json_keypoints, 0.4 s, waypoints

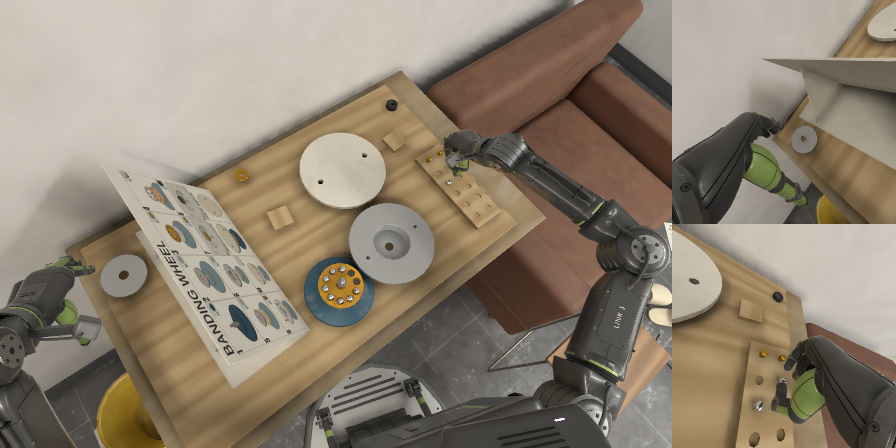R 629 -289 52, 0 0 -100, 100 -8 0, 11, tips 18 29 106, 17 65 108, 6 44 74, -10 40 66, -22 40 59. L 450 522 220, 0 -1 -100, -100 9 0, 96, tips 15 12 123, 21 -106 124, 4 -106 125, -13 -107 122, -28 -104 102. Base. Camera 201 222 904, 37 -19 -91, -30 -95 8
{"right": {"points": [628.5, -289.2, 171.9, 613.3, -288.1, 51.9, 644.0, -290.6, 52.0], "thumb": [17.7, 28.7, 106.4], "index": [17.3, 65.5, 108.3], "middle": [6.3, 43.5, 73.8], "ring": [-10.0, 40.4, 65.7], "little": [-21.8, 39.5, 59.1]}, "left": {"points": [449.7, 523.1, 339.8, 392.1, 526.8, 219.6, 507.6, 516.9, 219.9], "thumb": [15.0, 12.0, 123.1], "index": [21.1, -105.6, 124.2], "middle": [4.0, -106.2, 125.3], "ring": [-12.6, -106.9, 121.5], "little": [-28.1, -104.4, 102.2]}, "base": [0.0, 0.0, 0.000]}

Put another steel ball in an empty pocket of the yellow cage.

{"right": {"points": [635.3, -301.6, 166.0, 620.6, -300.9, 45.9, 651.4, -303.5, 46.1], "thumb": [17.7, 28.6, 106.4], "index": [17.2, 65.4, 108.3], "middle": [6.3, 43.7, 73.8], "ring": [-10.0, 40.6, 65.4], "little": [-21.2, 39.6, 58.9]}, "left": {"points": [448.3, 524.1, 339.4, 391.9, 527.4, 218.7, 507.4, 517.4, 220.1]}, "base": [0.3, 0.7, 0.000]}
